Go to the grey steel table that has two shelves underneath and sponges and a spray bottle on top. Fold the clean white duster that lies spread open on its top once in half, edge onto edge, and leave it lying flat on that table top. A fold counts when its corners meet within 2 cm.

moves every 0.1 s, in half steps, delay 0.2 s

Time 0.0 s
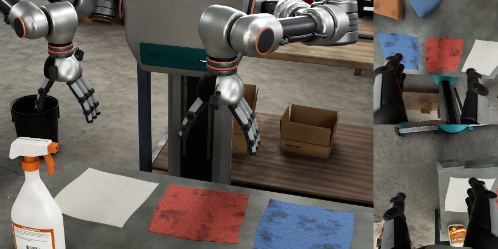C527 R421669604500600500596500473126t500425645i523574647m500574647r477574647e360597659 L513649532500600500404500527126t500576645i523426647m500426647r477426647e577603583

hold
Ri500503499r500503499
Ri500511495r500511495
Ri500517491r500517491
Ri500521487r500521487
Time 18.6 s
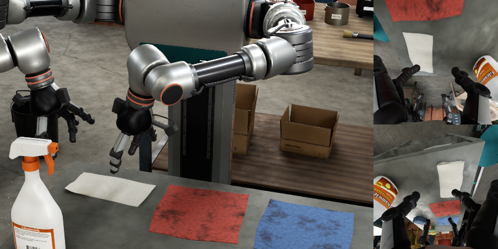C527 R425672566525596490537500593066t500457645i523603629m500541647r477603629e367615643 L462673552474596510463500407066t500543645i523397629m500459647r477397629e553618578

hold
hold
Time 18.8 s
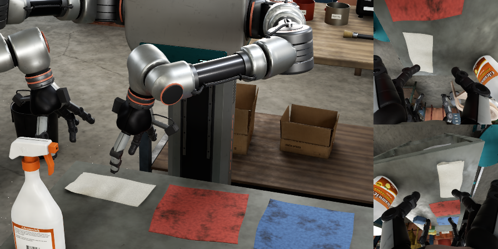C527 R425672566525596490537500593066t500457645i523603629m500541647r477603629e367615642 L462673551474596510463500407066t500543645i523397629m500459647r477397629e553618578

hold
hold
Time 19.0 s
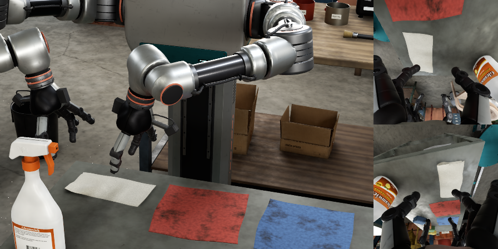C527 R425673566525596490537500593066t500457645i523603629m500541647r477603629e367615642 L462673551474596510463500407066t500543645i523397629m500459647r477397629e553618578

hold
hold
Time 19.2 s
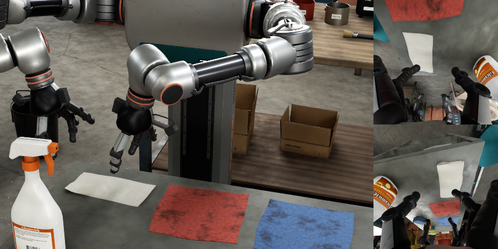C527 R425673566525596490537500593066t500457645i523603629m500541647r477603629e367615642 L462673551474596510463500407066t500543645i523397629m500459647r477397629e553618578

hold
hold
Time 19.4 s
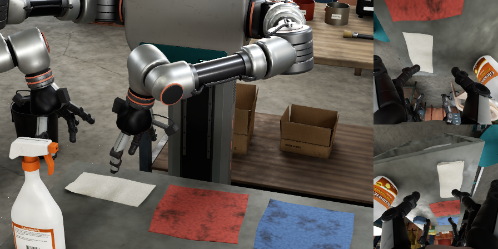C527 R425673566525596490537500593066t500457645i523603629m500541647r477603629e367615642 L462673551474596510463500407066t500543645i523397629m500459647r477397629e553618578

done
